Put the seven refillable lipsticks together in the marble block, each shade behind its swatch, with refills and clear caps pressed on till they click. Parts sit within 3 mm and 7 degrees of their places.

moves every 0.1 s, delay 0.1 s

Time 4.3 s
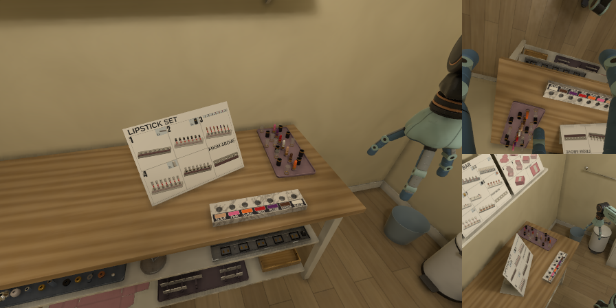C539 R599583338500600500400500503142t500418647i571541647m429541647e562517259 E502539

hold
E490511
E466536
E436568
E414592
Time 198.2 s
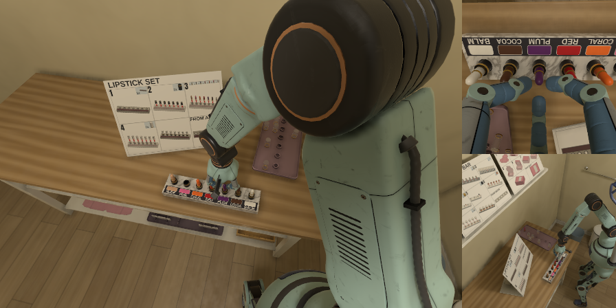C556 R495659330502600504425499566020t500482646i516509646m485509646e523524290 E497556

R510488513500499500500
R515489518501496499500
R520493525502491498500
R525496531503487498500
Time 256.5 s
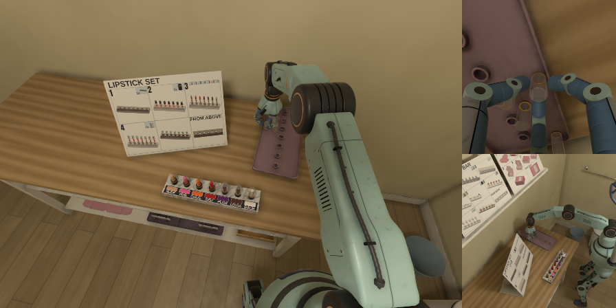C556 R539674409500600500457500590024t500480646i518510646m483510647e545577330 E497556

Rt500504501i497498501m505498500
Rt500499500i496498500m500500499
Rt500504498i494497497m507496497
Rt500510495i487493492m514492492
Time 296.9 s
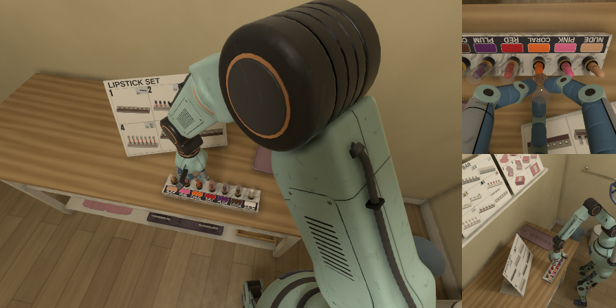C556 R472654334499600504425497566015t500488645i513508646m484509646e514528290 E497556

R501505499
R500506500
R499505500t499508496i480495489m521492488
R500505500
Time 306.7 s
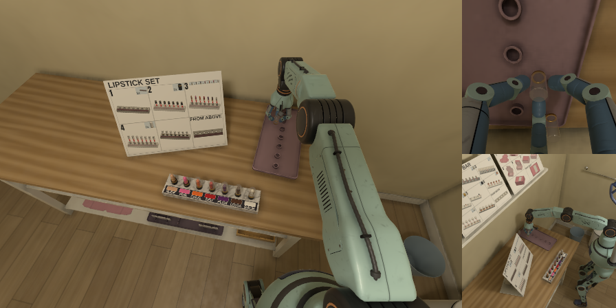C556 R552674419500600504426498567024t500480647i517510647m483510647e552589332 E497556

Rt500506500i495497500m506497500
Rt500503498i496498498m505497497
Rt500509495i489494494m512493493
Rt500514492i482490489m518489488
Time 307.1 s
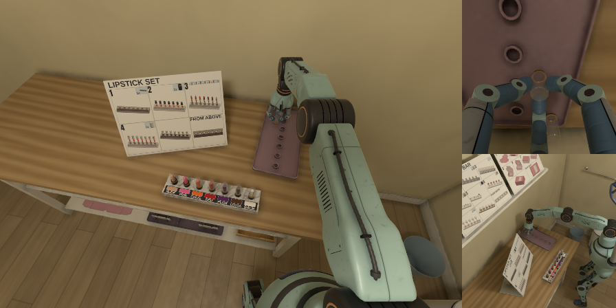C556 R552674419500600504426498567018t500484648i515509648m486508648e552589332 E497556

Rt500516492i481489488m520488487
hold
Rm519489488
hold
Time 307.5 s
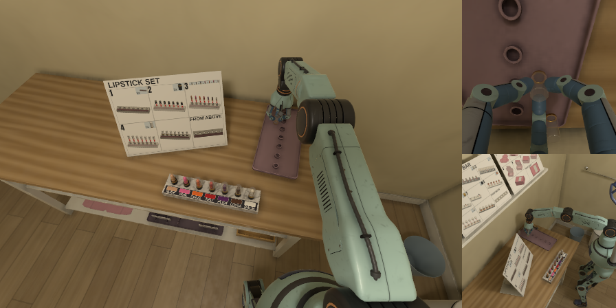C556 R552674419500600503426498567015t500485646i514508646m487508647e552589332 E497556

Rt500512494i484491491m517490490
Rt500510495i487492493m514492492
R500497500
R500491500
R500483499
R501477499
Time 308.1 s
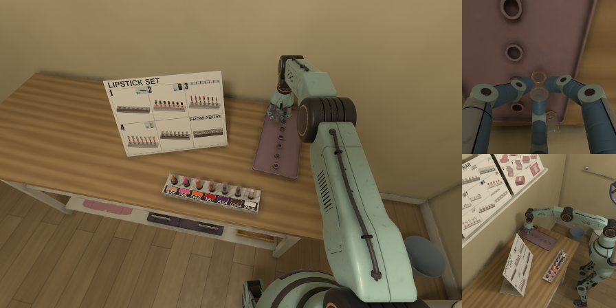C556 R552672418500600503426498567016t500484646i514508646m487508647e552587332 E497556

R500471499
R498467496
R493470488
R488479478
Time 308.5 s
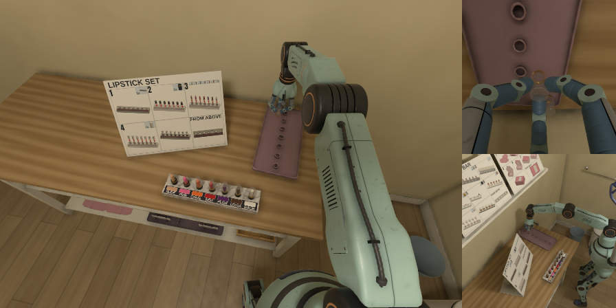C556 R551659417500600504426498567016t500484646i514508646m487508647e552577331 E497556

R483488470
R480493465t500512495i486492492m514491492
R479495462t500513493i484491490m516490490
R479496462t500514493i482490489m518489489
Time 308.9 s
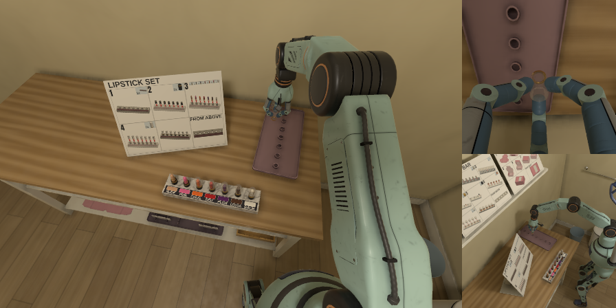C556 R544654403500600504426497567016t500484647i514508646m487508647e548556323 E497556

R479496462t500515492m519489488
R479495461i482489489
R480495462t500513493i484490490m518490489
R479495462t500512495i486491492m516491491
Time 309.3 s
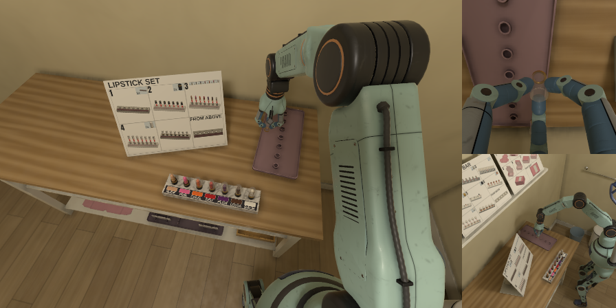C556 R534652387500600504426497567015t500485646i514508646m487507647e544542314 E497556

R479496463t500513493i484490490m518490489
R478496462t500515493i482489489m519489488
R478496463i482490489
R477497464
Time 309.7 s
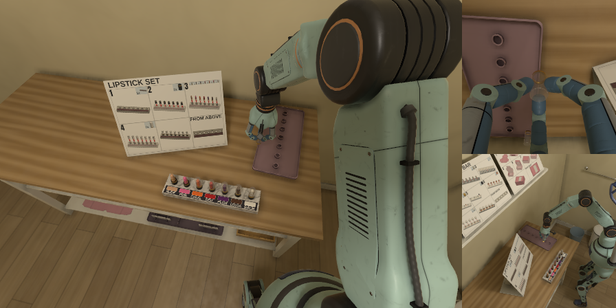C556 R525650370500600504426498567015t500484646i514508646m487507647e540531305 E497556

R473497469
R468498476t500510495i487492493m514492492
R464498480
R461499483500500500500
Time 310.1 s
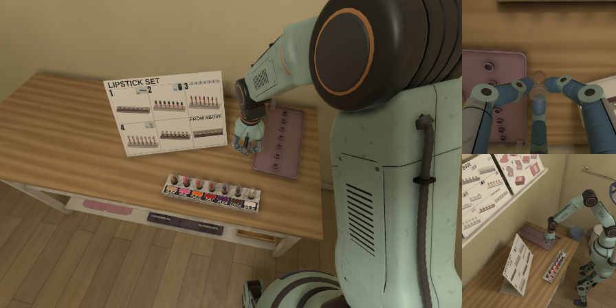C556 R512649358501600504426498567015t500484646i514508646m487507647e535526298 E497556

R460500484i487493493
R460500485t500511495
R459499485
R459499485
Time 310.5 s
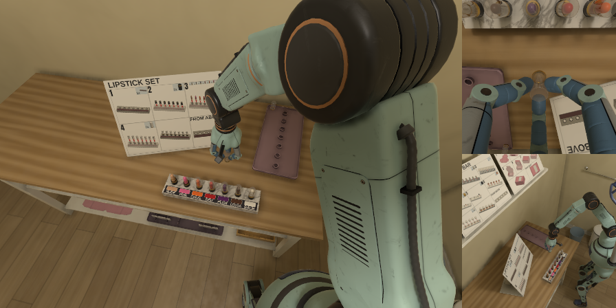C556 R495649351501600504426498567015t500484646i514508646m487507647e527526294 E497556

R459499484
R459500484i486492492
R459499485i487492493
R459499485
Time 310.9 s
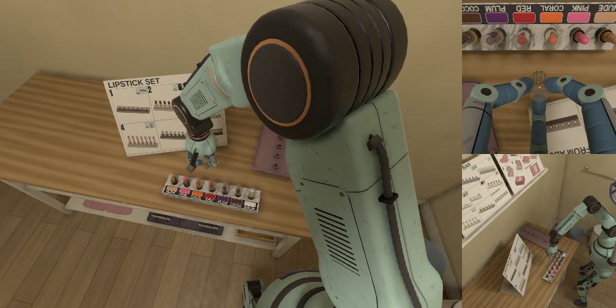C556 R477649344501600504426498567015t500484646i514508646m487507647e518527292 E497556

R463500486
R469503488
R478507492
R489512497
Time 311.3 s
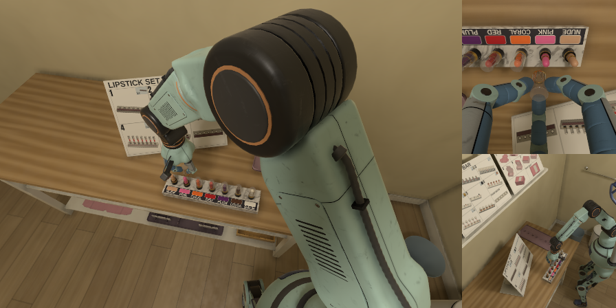C556 R462649338501600504426498567015t500484646i514508646m487507647e510530290 E497556

R496514499
R499510500
R500505500
R501502500
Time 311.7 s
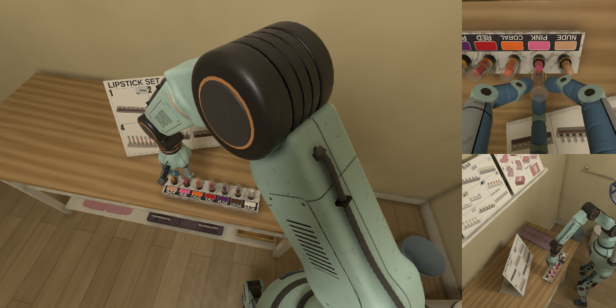C556 R460654337501600504426498567015t500484646i514508646m487507647e507533291 E497556

hold
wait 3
R499501500
R499503500
R500505500
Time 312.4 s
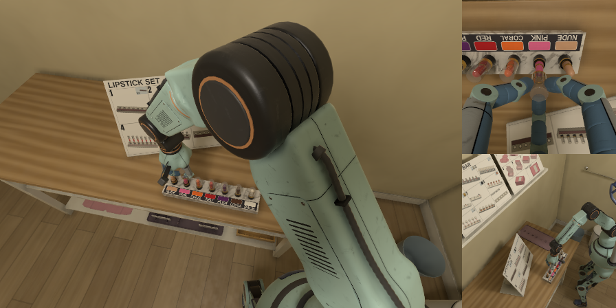C556 R460654337501600504426498567015t500484646i514508646m487507647e507533291 E497556

R500505500
R500505500
R500505500
R500505500
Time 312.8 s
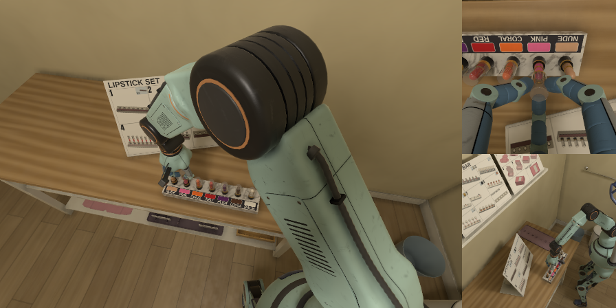C556 R460657337500600504426498567015t500484646i514508646m487507647e506535292 E497556

R500505500
R500505500
R500505500
R500505500
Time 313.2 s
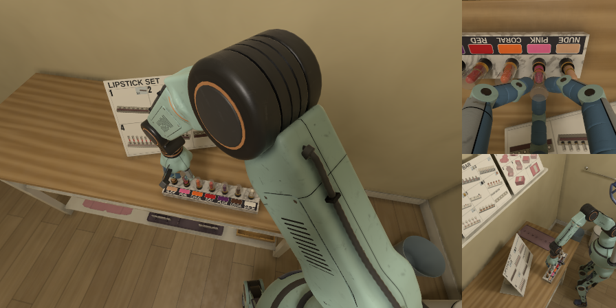C556 R460659337501600504426498567015t500484646i514508646m487507647e506536293 E497556

R500505500
R500505500
R500505499
R500505499
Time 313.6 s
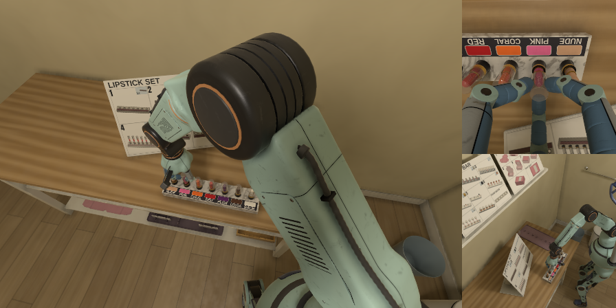C556 R460661337501600504426498567015t500484646i514508646m487507647e505537293 E497556

R500505500
R500505500
R500505500
R500505500
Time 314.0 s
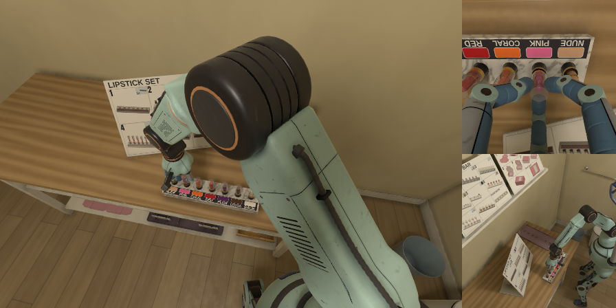C556 R460663337501600504426498567015t500484646i514508646m487507647e504538294 E497556

R500505500
R500505500i488491493m513493493
R500506500t500512494i486490491m515492491
R500500500t500514493i483489490m517490490
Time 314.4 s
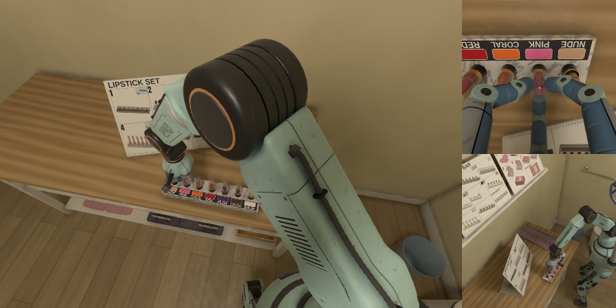C556 R459665337500600504426497567015t500484646i514508646m487507647e504539295 E497556

Rt500515492i482489489m519489489
hold
hold
hold
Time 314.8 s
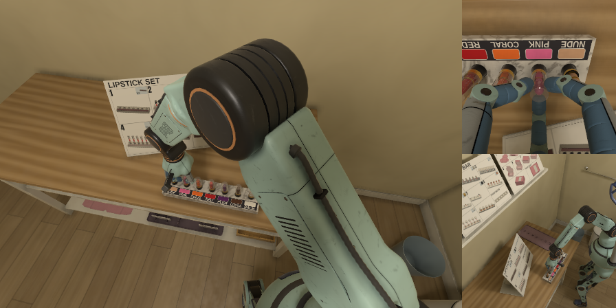C556 R459664337500600504426498567015t500485646i514508646m487508647e504539294 E497556

hold
Rt500513493i484489490m517490490
Rt500506497i492495496m508495496
Rt500499500i501500500m499500500
Rt500498500i502501500m498501500
Rt500496500i504502500m496502500
Rt500492500i507504500m492505500
Ri507504500
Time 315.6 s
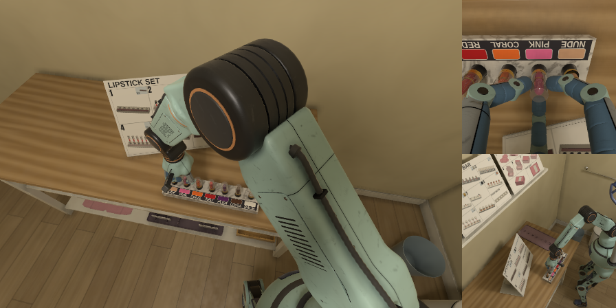C556 R460665337500600504426498567022t500481646i517509646m484509647e504539294 E497556

Rt500496500i504503500m495503500
Ri501501500m499501500
hold
R500499500
R500497500
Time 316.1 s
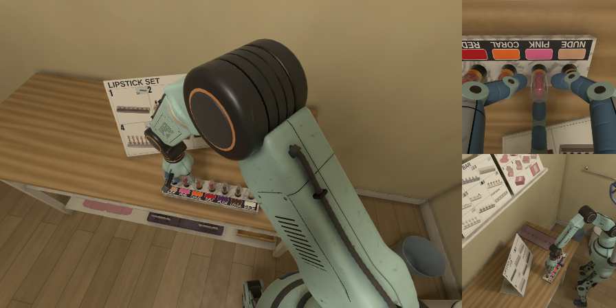C556 R460665337501600504426498567034t500475646i522512646m479513647e504539294 E497556

R500494500
R500490500
R500487500
R500488500
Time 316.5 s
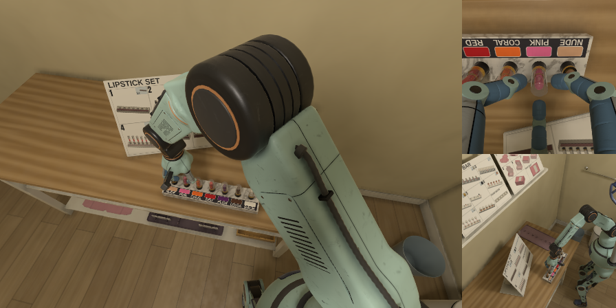C556 R460661337500600504426497567034t500475646i522512646m479513647e505537294 E497556

R500489500
R500492500
R500497500
hold
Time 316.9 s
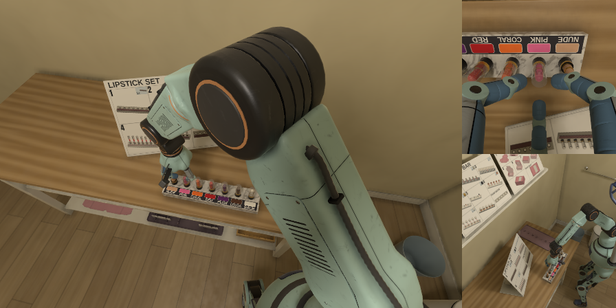C556 R460657337500600504426497567034t500475646i522512646m479513647e506535292 E497556

hold
R504496502
R509492504
R516490506501499500500
R522490508501497499500
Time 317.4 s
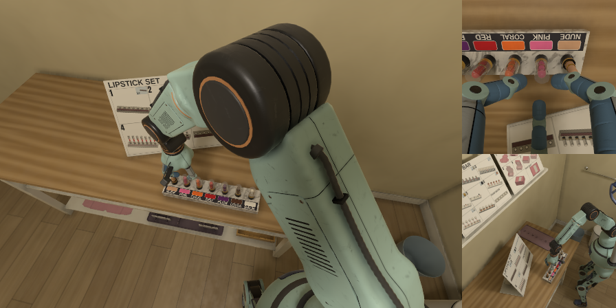C556 R461656338500600504426498567034t500475646i522512646m479513647e508534292 E497556

R531494511502494499500
R538498514503492498500
R541500515503491498500
R540500515503491498500
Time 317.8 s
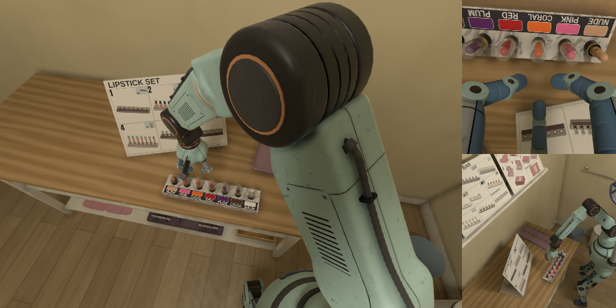C556 R474653343501600507420497560034t500475646i522512646m479513647e515529292 E497556

R541500516503491497500
R541500516503491497500
R541501515503490497500
R542500515504490497500
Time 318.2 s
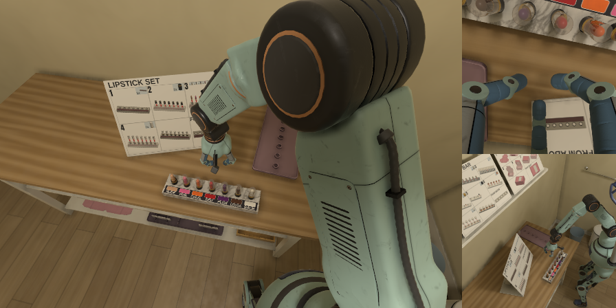C556 R492653350503599512413497549034t500475646i522512646m479513647e523527294 E497556

R541500515504491498500
R540500515503491498500
R538500517503491497500
R536500520504491497500
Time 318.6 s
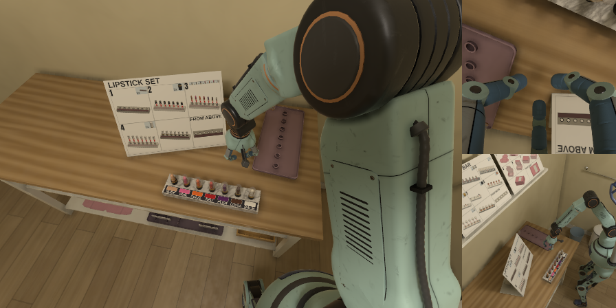C556 R510653357504598517406497535034t500475646i522512646m479513647e531525295 E497556

R531500527504491497500
R525500533504490497500
R522502536503490497500
R521502537503490498500
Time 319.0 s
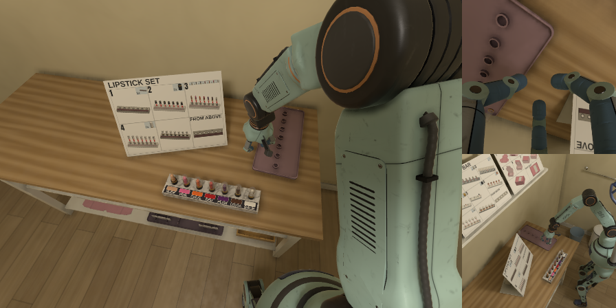C556 R524653368504597523402500521034t500475646i521512646m479513647e537526299 E497556

R521501538504490498500
R521501537505490498500
R521501537504490497500
R521501538504490497500
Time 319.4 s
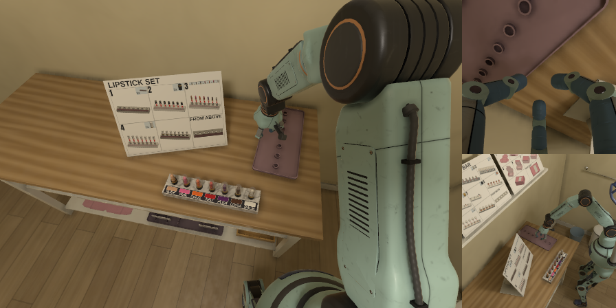C556 R533654385503596528400502505034t500475646i521512646m479513647e542532306 E497556

R521502539504490498500
R520502538504491498500
R520501538504490498500
R520501538504490498500
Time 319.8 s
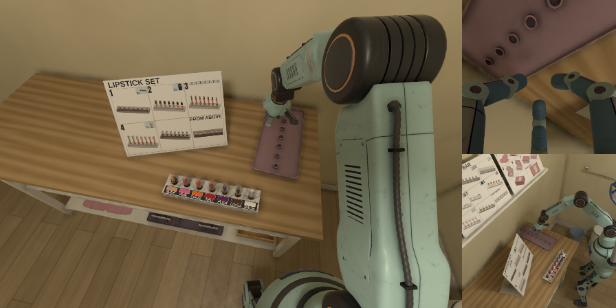C556 R542654402502594533401506490034t500475646i521512646m479513647e546540314 E497556

R518503538504491498500
R514505539504492498500
R509507540
R504510541
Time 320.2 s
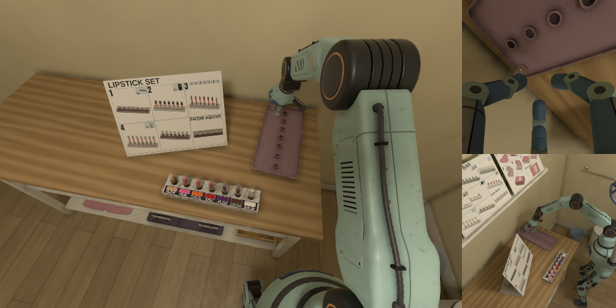C556 R550656419500593538403509477034t500475646i521512646m479513647e551552321 E497556

R501511539501500500500
R500512535
R499513526
R499513518
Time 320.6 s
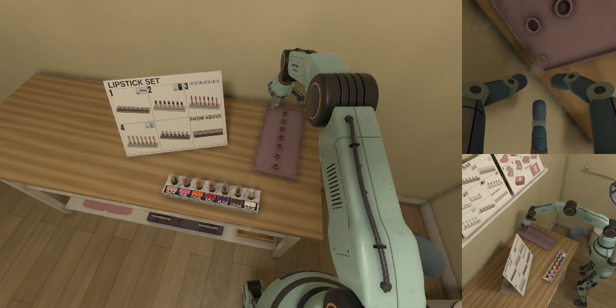C556 R551660436500592538403510476034t500475646i521512646m479513647e552573330 E497556

R499510511
R500507506
R500504503
hold
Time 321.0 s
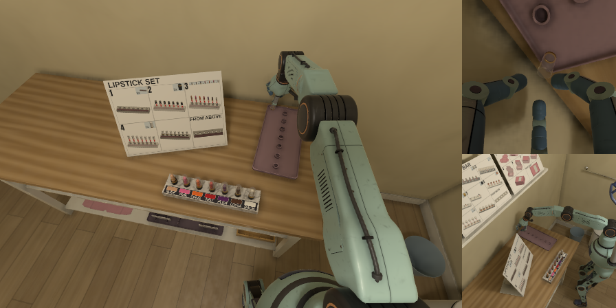C556 R551665441500592539403510476034t500475646i521512646m479513647e552586332 E497556

hold
hold
R500503500
R500506500
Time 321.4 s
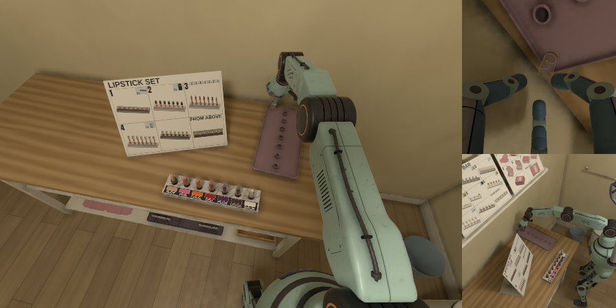C556 R551665441500592539403510476034t500475646i521512646m479513647e552587332 E497556

R500509500
R500512499
R500514499
R500513499
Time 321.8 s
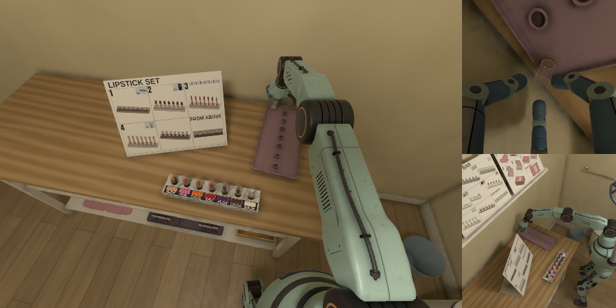C556 R551670441500592539403510476034t500475646i521512646m479513647e552589332 E497556

R500511500
R501510500
R501507499
R500504499
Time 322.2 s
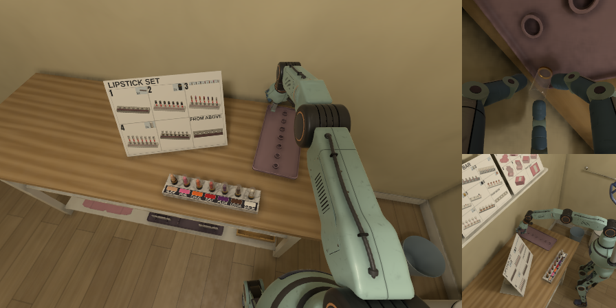C556 R551674441500592539403510476034t500475646i521512646m479513647e552593333 E497556

hold
hold
hold
Rt500504500i497498500m504497500
hold
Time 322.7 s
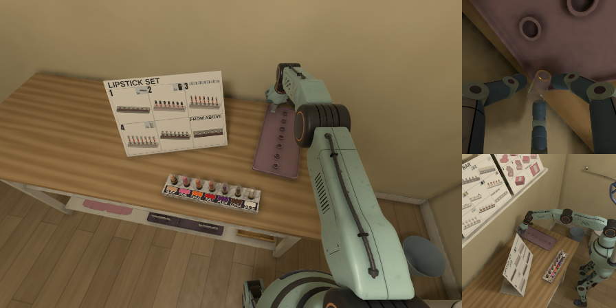C556 R551675441500592539403510476033t500475646i521512646m479513647e552593333 E497556

Rt500504501i496498501m505497500
Rt500504500i496498500m505497499
Rt500505500i496498500m505497500
Rt500505500i495497500m505497500
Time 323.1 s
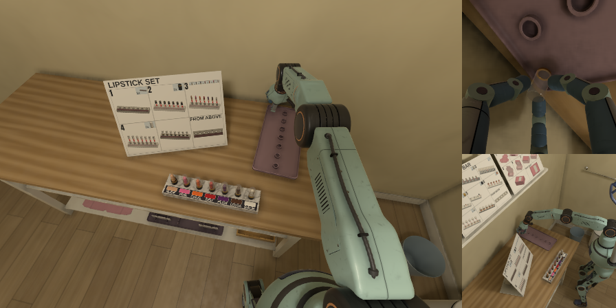C556 R551675441500592539403510476022t500481647i517510647m484509647e552593333 E497556

Rt500500499m499500500
Rt500503499i497498499m504498498
Rt500508496i492495495m510494494
Rt500511496i489494494m514492493
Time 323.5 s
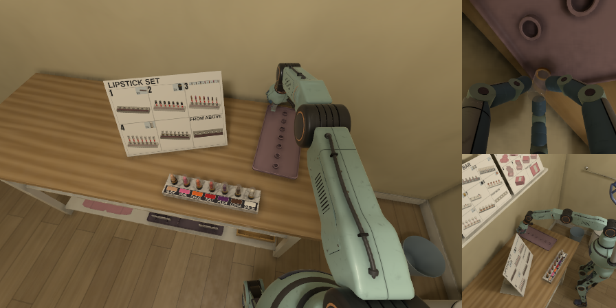C556 R551675441500592539403510476019t500482647i515509647m485509647e552593333 E497556

Ri489494494m512493494
Rt500509496
hold
Rm510492494
hold
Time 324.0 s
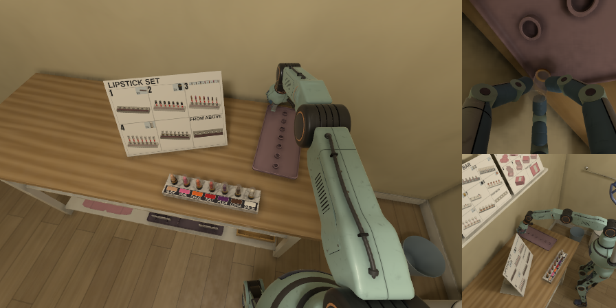C556 R551675441500592539403510476017t500483646i515508646m487508646e552593333 E497556

R500497500
R500491499
R500484497
R500478494
